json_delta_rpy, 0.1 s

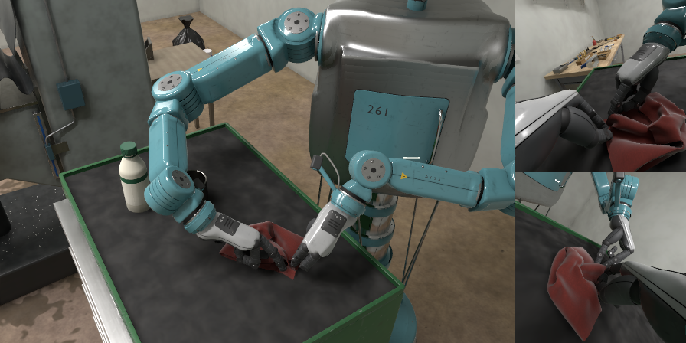R 480 -249 -4, 2 22 -98, 10 97 22, 0, tips 33 78 94, 28 110 122, 5 41 64. L 459 -161 18, -6 -41 -91, -99 14 0, 0, tips 17 -37 125, 17 -51 125, 7 -45 63. Camera 1059 -100 687, -78 -18 -61, -23 97 0

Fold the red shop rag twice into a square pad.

{"left": {"position": {"x": -0.1, "y": -0.1, "z": -1.8}}}
